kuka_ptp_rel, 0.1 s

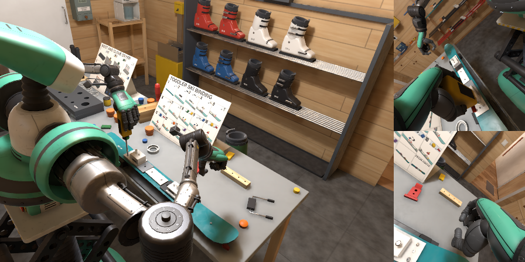R joints 41 94 -37 134 63 -60 50, 430 -298 176, 1 1 -100, 100 1 1, 7, tips 17 31 106, 18 63 107, 7 44 74, -10 40 66, -21 39 60. L joints 96 66 -84 127 117 -63 -39, 346 97 214, -1 -3 -100, 8 100 -3, 36, tips 10 -21 124, 23 -71 125, 6 -73 125, -12 -63 120, -28 -68 109. Torso joints 255. Base. Camera -128 -749 817, 61 57 -55, 71 -71 5

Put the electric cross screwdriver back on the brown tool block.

R: PTP_REL {A1 0.00, A2 0.05, A3 -0.01, A4 0.02, A5 0.01, A6 0.04, A7 0.01}
R: GRIP(6.8)
L: PTP_REL {A1 0.20, A2 0.37, A3 0.03, A4 0.54, A5 -0.64, A6 0.49, A7 1.51}
L: GRIP(20.4)
L: SET_thumb({thumb_x 1.1, thumb_y 0.1, thumb_z 0.1})
L: SET_ring({ring_x -0.3, ring_y 1.0, ring_z 0.7})
